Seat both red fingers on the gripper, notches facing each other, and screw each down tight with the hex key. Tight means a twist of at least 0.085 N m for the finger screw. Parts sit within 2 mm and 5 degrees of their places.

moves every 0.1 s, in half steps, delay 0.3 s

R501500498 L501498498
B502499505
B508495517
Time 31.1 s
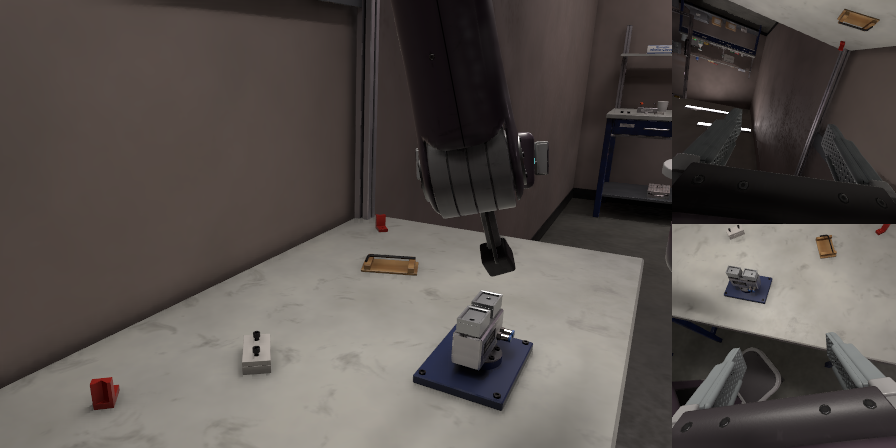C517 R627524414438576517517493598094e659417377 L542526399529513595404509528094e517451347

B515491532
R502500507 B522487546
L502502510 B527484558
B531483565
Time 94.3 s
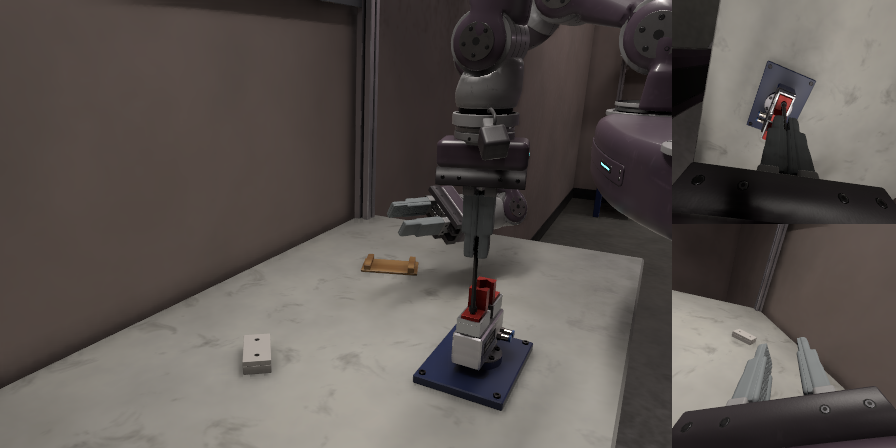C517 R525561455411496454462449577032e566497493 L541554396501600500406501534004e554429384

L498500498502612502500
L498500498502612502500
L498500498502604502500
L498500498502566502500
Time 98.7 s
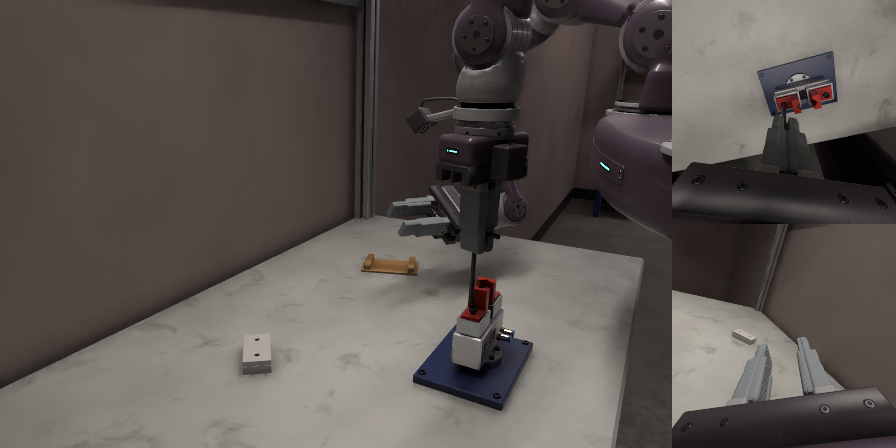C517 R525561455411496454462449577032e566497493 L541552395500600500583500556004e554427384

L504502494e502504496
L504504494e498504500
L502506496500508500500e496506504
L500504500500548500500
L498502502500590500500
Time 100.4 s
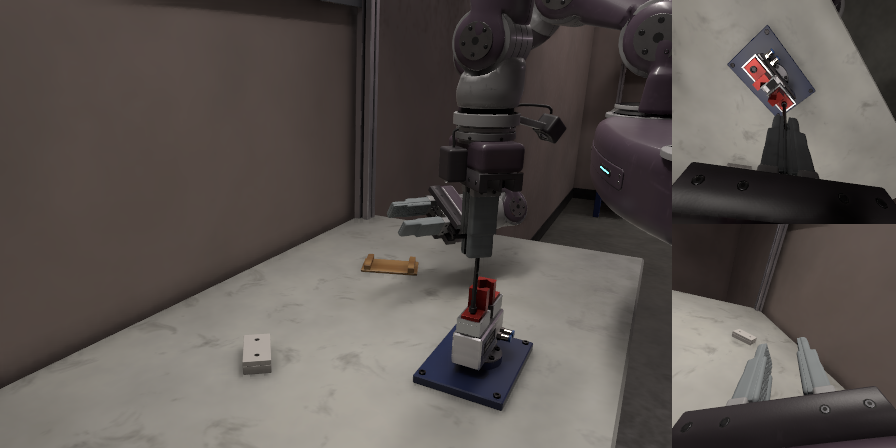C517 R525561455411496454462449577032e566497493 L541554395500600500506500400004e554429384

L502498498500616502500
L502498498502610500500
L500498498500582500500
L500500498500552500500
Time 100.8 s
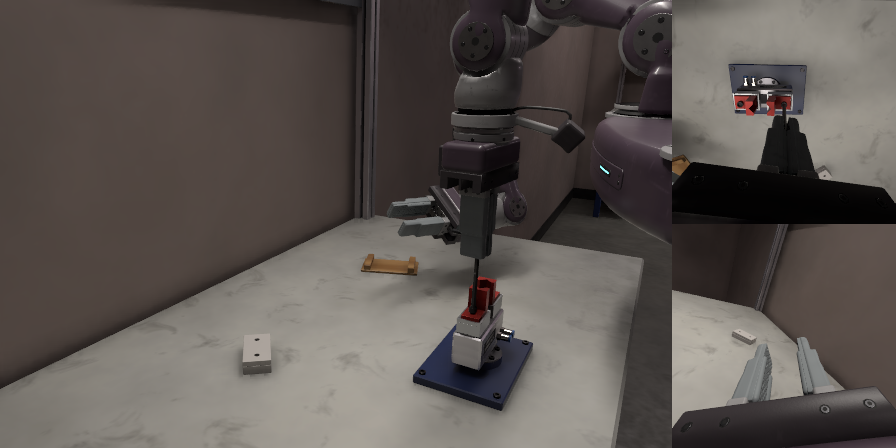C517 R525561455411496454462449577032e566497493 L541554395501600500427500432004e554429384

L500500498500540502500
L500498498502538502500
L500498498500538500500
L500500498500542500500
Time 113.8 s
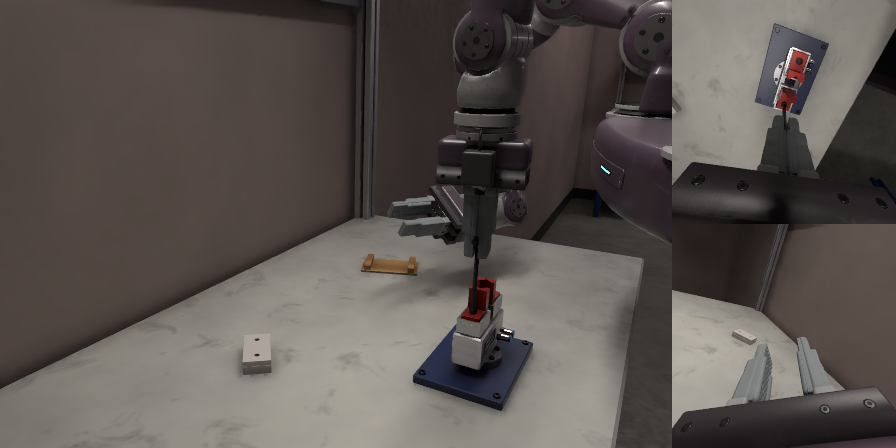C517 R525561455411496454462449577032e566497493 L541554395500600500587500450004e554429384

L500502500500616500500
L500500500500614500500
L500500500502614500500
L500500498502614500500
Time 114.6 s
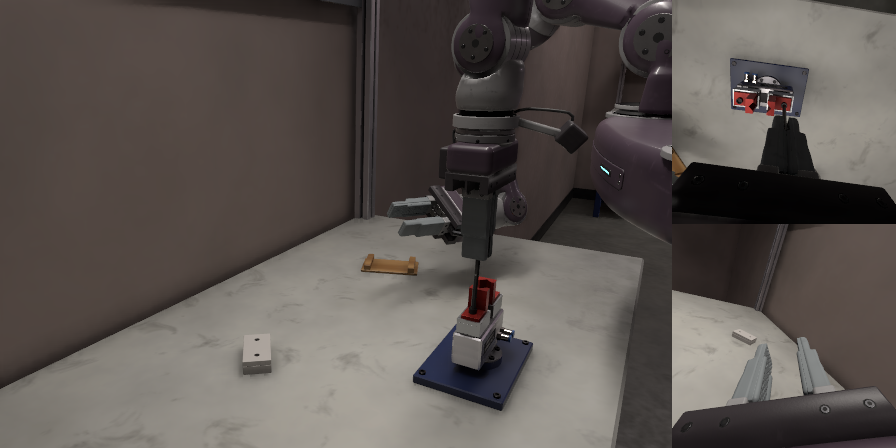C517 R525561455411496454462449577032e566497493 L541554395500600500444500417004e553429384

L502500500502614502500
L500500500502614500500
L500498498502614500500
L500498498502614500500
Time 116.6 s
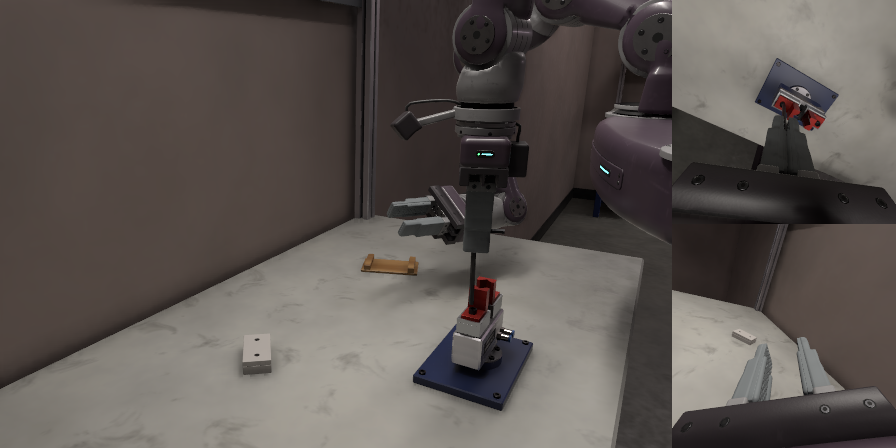C517 R525561455411496454462449577032e566497493 L541552396500600501512499599004e555428383

L502500498500386500500
L502500498498388500500
L502498498498388500500
L502498498500386500500
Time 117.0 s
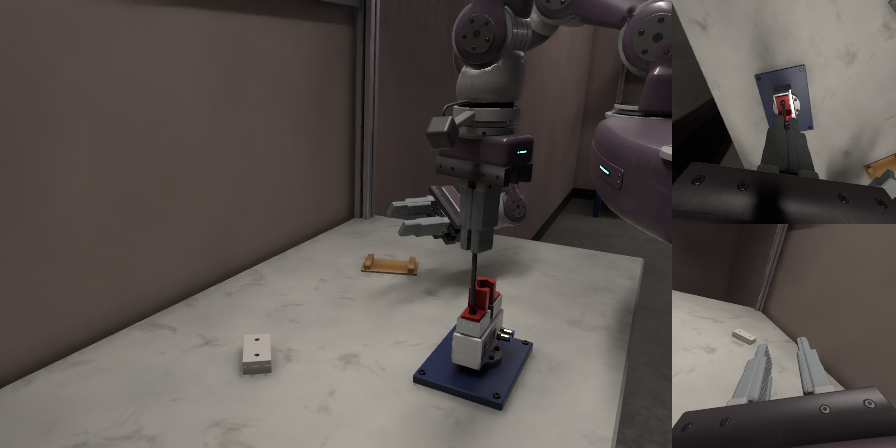C517 R525561455411496454462449577032e566497493 L541552396500600500432500573004e555428383

L502498498500386502500
L502500498498386500500
L502500500500386500500
L500498500500386500500
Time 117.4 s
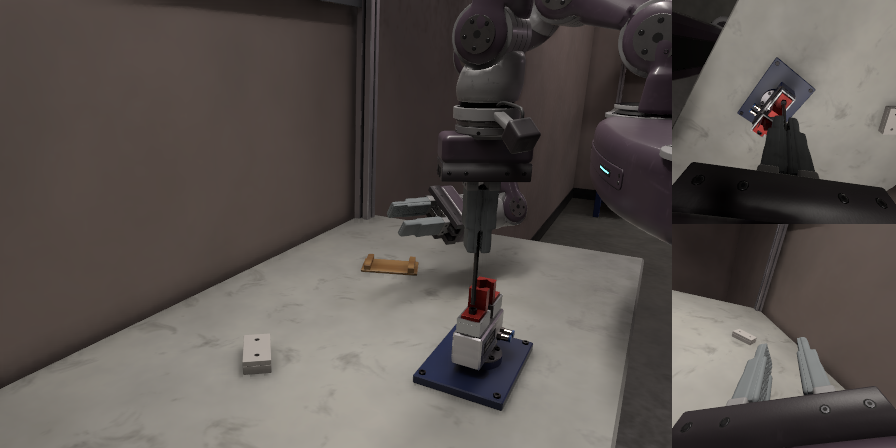C517 R525561455411496454462449577032e566497493 L541552395500600500400500495004e555428383

L500498498500388500500
L502498498500388500500
L502498498500386502500
L502498498498386500500
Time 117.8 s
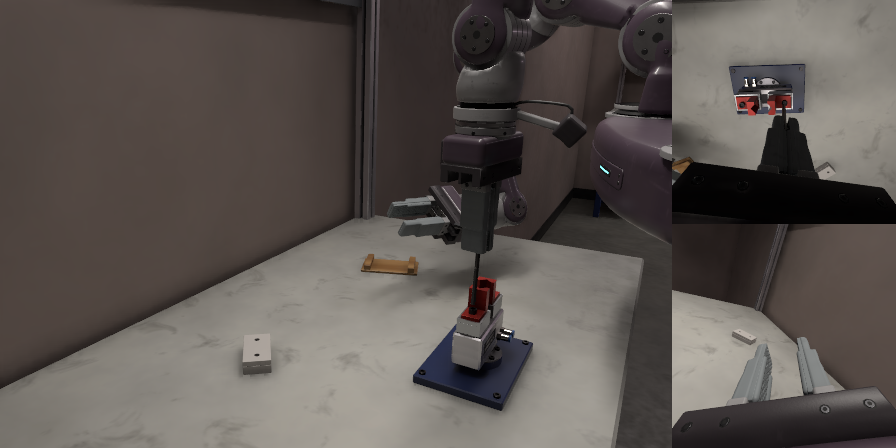C517 R525561455411496454462449577032e566497493 L541552396500600500440500420004e555428383

L502500498498386500500
L502500498500386502500
L502498498500386502500
L502498498500388500500
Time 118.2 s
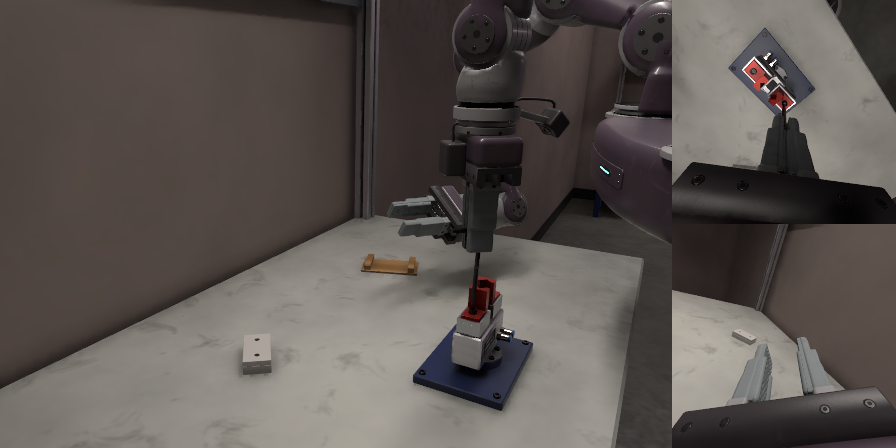C517 R525561455411496454462449577032e566497493 L541552395500600500522500402004e554427384

L502498498500388500500
L502500498500386500500
L500500498500386502500
L500500498498386502500
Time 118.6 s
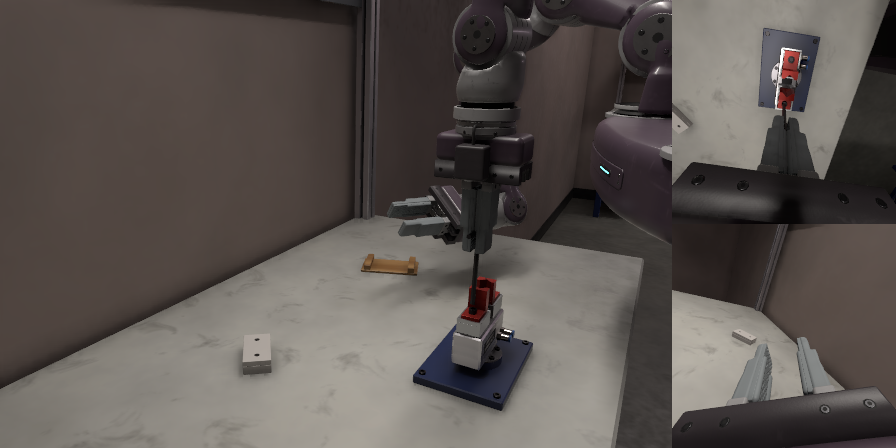C517 R525561455411496454462449577032e566497493 L541552395500600500589500454004e554427384

L502502498498394500500
L502500498500436500500
L502498498500478500500
hold
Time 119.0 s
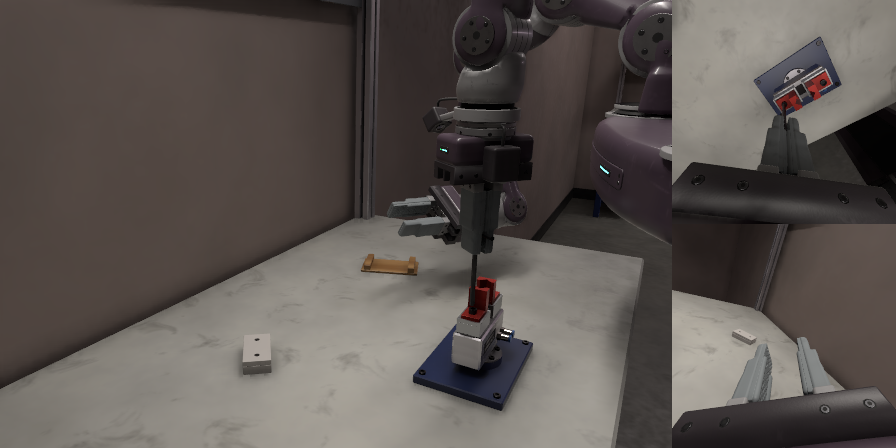C517 R525561455411496454462449577032e566497493 L541552395500600500592500538004e554427384

hold
L502502498
L502504498
L502506498
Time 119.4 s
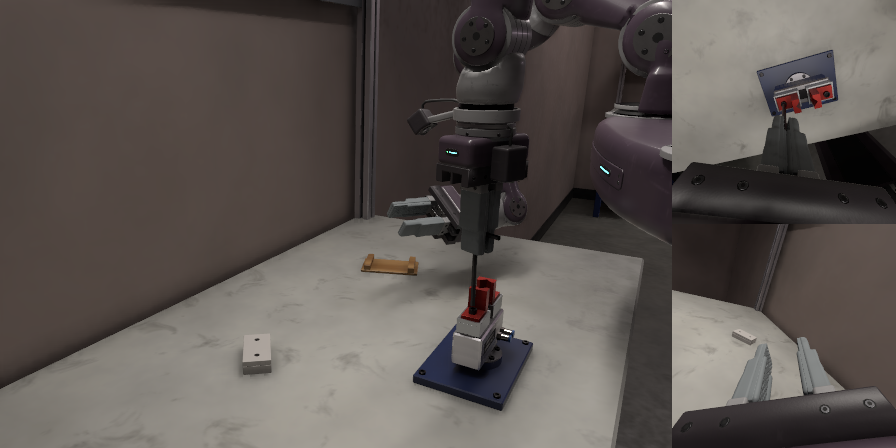C517 R525561455411496454462449577032e566497493 L541553395500600500583500555004e554428384

L502508498500506500500
L500506500502546500500
L500504500502588500500
L500504502502604500500
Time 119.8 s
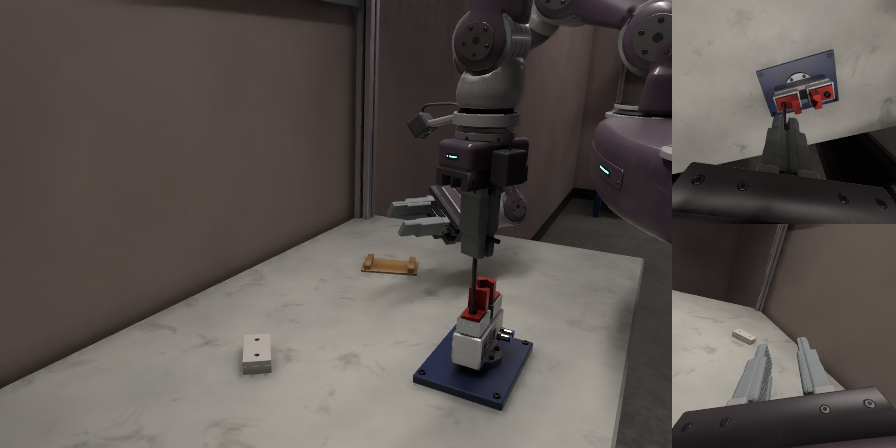C517 R525561455411496454462449577032e566497493 L541554395501600500584500554004e553428385

L500504502502608500500
L500504500504610500500
L500504500504610500500
L500504500502610500500
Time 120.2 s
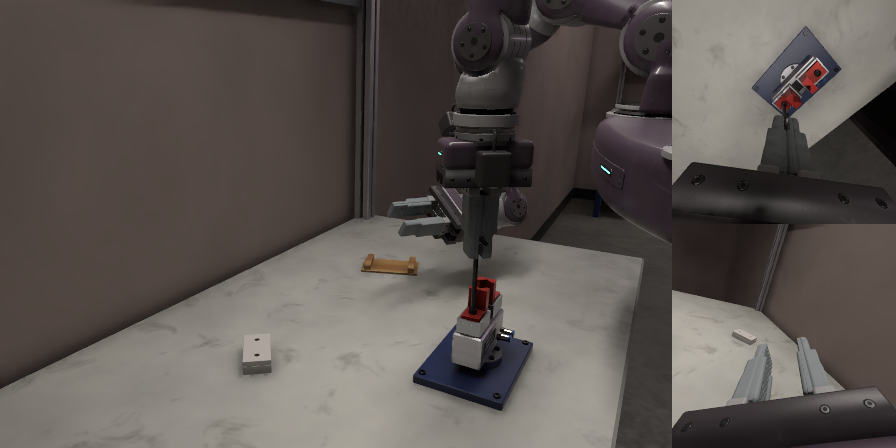C517 R525561455411496454462449577032e566497493 L541554395500600499600500494004e553429385

L500504500502610500500
L500504500502610500500
L500504500502610500500
L500504500502610500500
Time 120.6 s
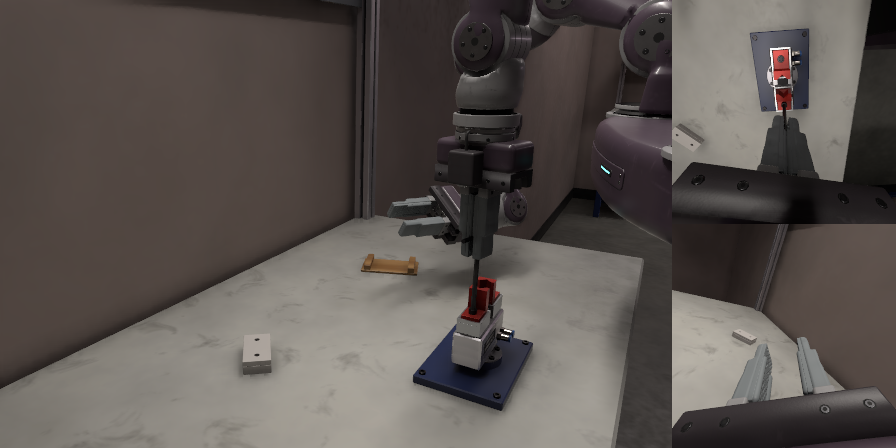C517 R525561455411496454462449577032e566497493 L541554395500600499562499422004e553429385

L500504500502610500500
L500504500502610500500
L500504500502604500500
L500500500502578500500
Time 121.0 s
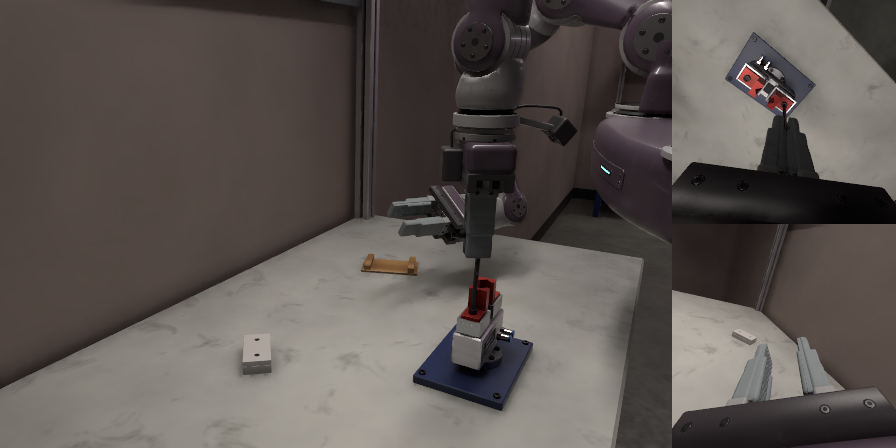C517 R525561455411496454462449577032e566497493 L541554395500600500484500401004e553429385

L500500500502552502500
L500500500502538502500
L500500500502536502500
L500500500502536500500
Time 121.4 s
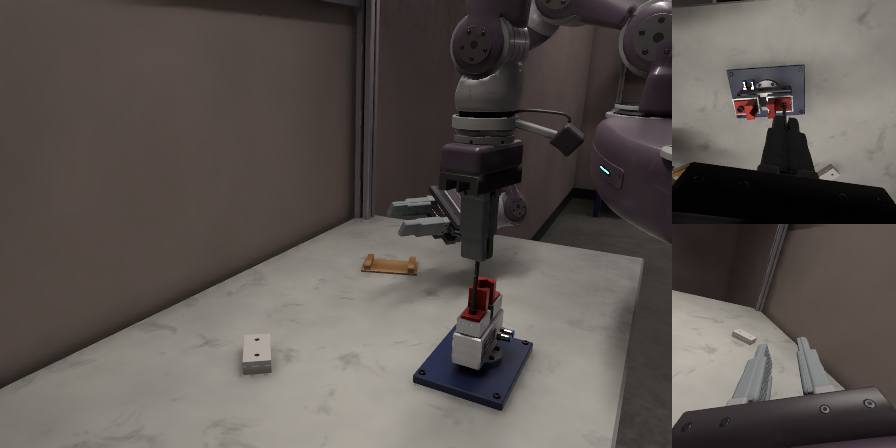C517 R525561455411496454462449577032e566497493 L541555395501600499426500433004e553429385

L500500500502540500500
L500500500502566502500
L500500500502590502500
L500500500502586500500
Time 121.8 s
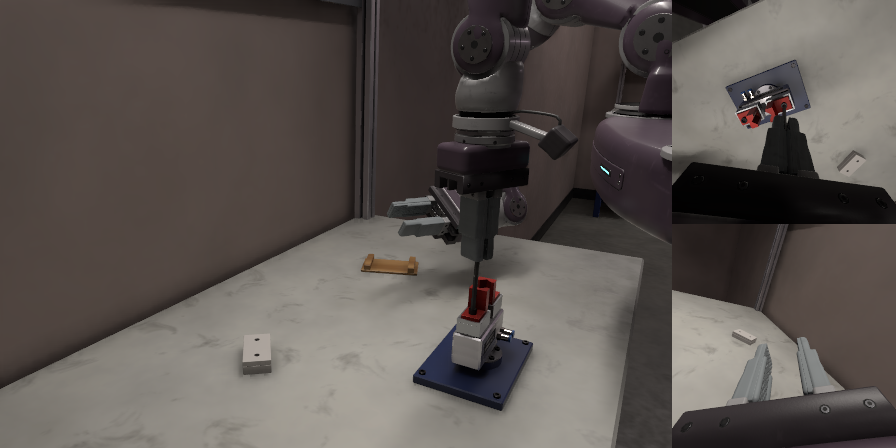C517 R525561455411496454462449577032e566497493 L541555395501600499410500456004e553429385

L500500500502572500500
L500500500502564500500
L500500500502564502500
L502500500502564502500
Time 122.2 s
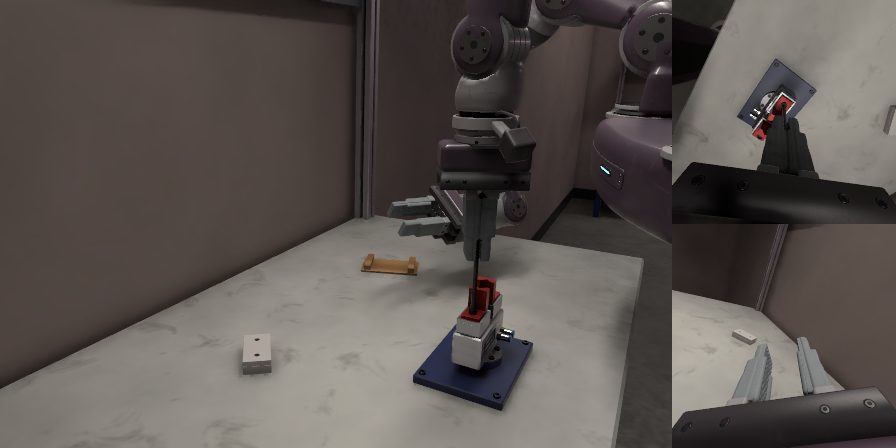C517 R525561455411496454462449577032e566497493 L541555395501600499400501509004e552429386

L502500500502562500500
L500500500502562500500
L500500498502562500500
L500500498502562500500
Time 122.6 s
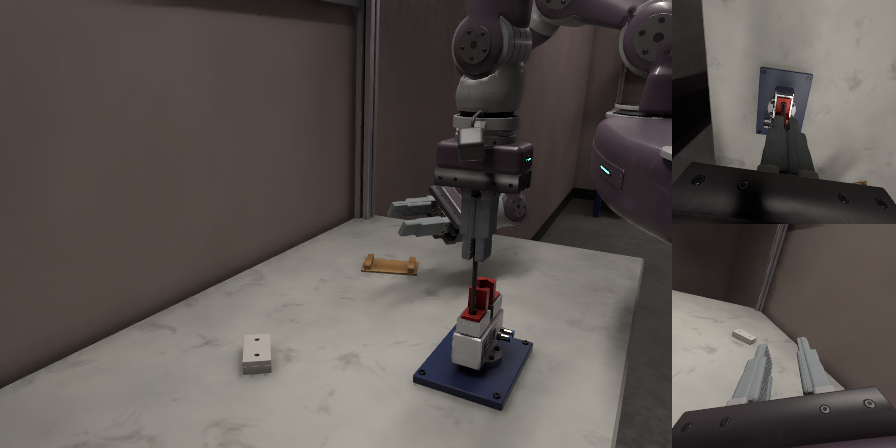C517 R525561455411496454462449577032e566497493 L541555396500600499420500560004e553429386

L500500498502560500500
L502498498500498500500
hold
hold
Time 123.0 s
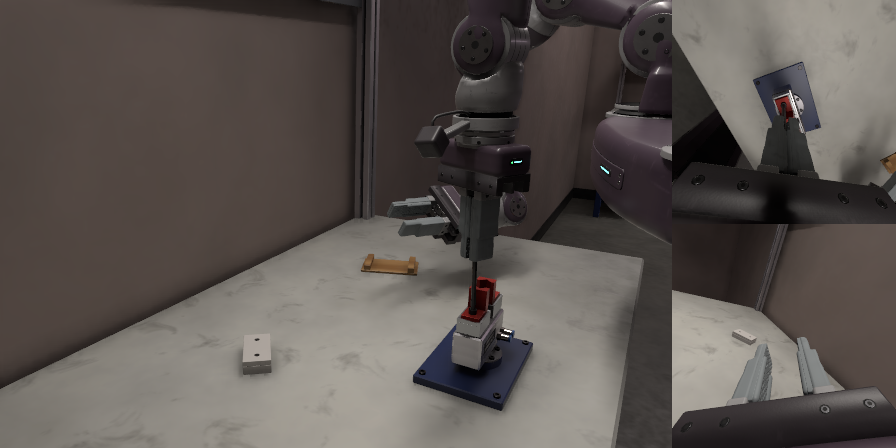C517 R525561455411496454462449577032e566497493 L541555395501600500457501590004e552429386

hold
hold
L502478498
L502458498500496500500
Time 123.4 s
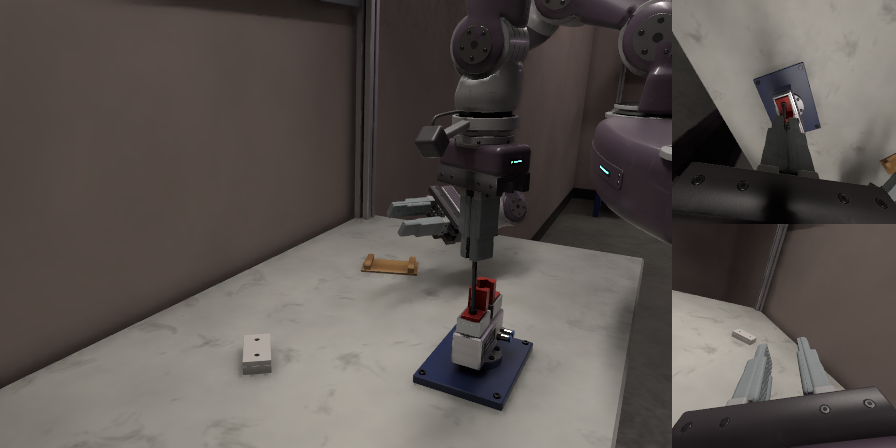C517 R525561455411496454462449577032e566497493 L541555396501600500451501587004e552429386

L502458498500480500500
L502464498500458500500e528480476
L504472500498428500500e524486482
L504478504498402500500e518490488
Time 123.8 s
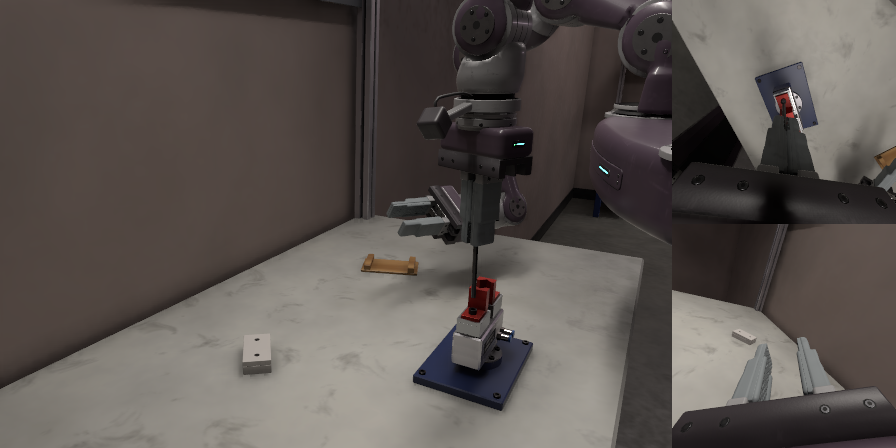C517 R525561455411496454462449577032e566497493 L541549396500600500448500585004e556426383

L506480506500392500500e516492492
L508480508500390500500e516492494
L510482510498390500500e516492496
L512484512498390500500
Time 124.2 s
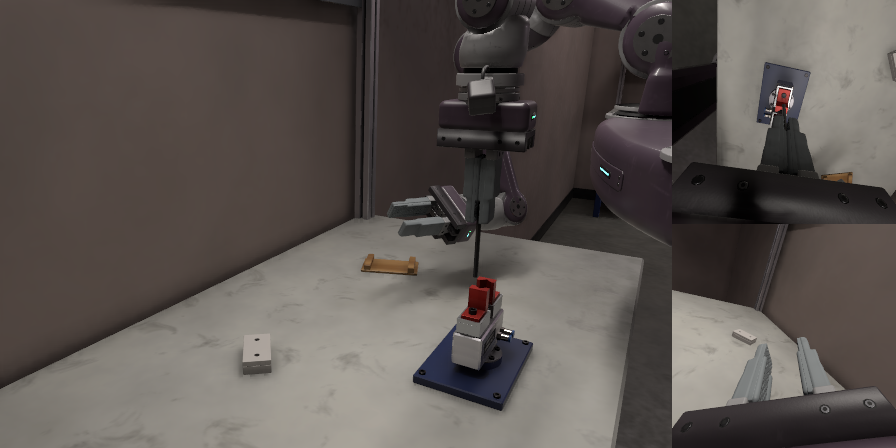C517 R525561455411496454462449577032e566497493 L541543396500600500409500540004e561422378

L512484514500390502500
L512486516500390502500
L512490516500390500500
L512494516502390500500
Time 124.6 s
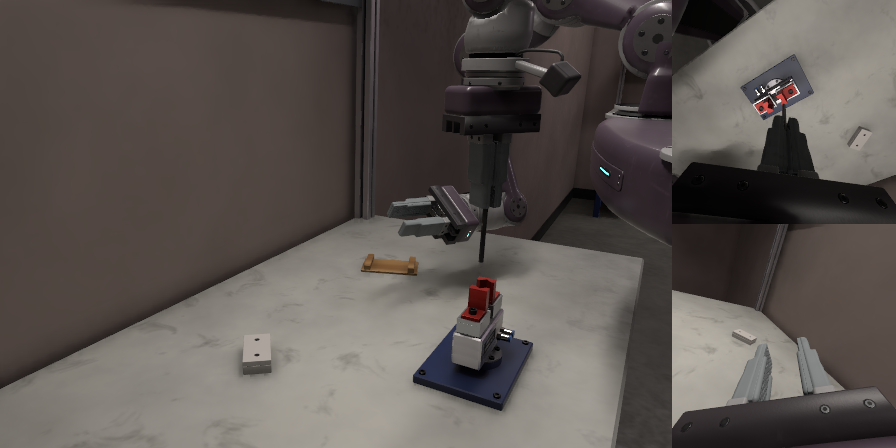C517 R525561455411496454462449577032e566497493 L543540399500600499405500468004e565420377

L512498516502388500500
L512500516500390500500
L512502516500390500500
L512506514500390502500
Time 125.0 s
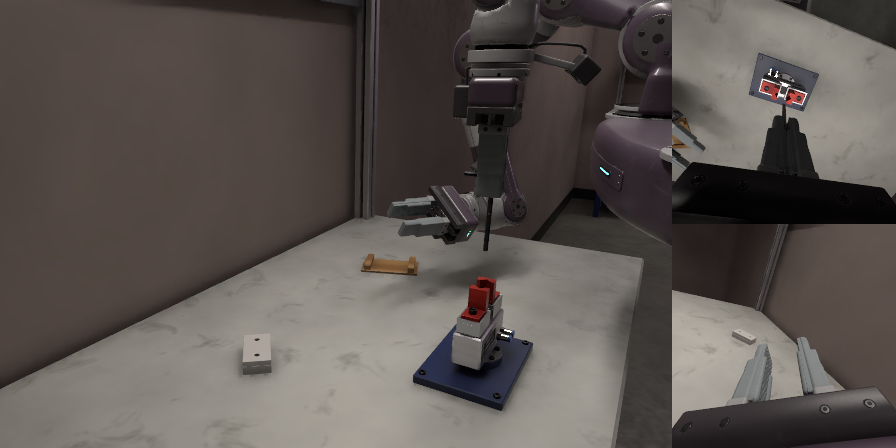C517 R525561455411496454462449577032e566497493 L545538403500600500461500408004e568419377

L512508514500390502500
L512510512502390502500
L510514510502390502500
L508514506500390500500
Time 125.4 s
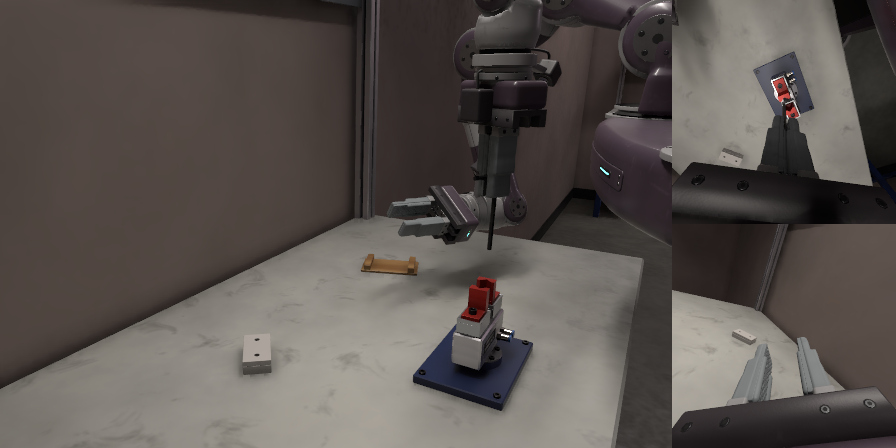C517 R525561455411496454462449577032e566497493 L548539406500600499543499410004e568420380

L506514504500394500500
L504514504502404502500
L504514500500430502500
L502512498500458500500
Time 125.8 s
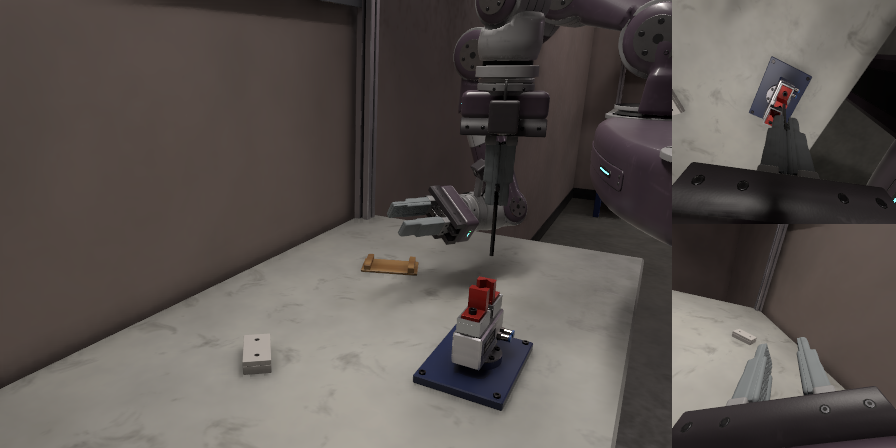C517 R525561455411496454462449577032e566497493 L549542409500600500598500482004e567422383

L502506498500480500500
hold
hold
hold
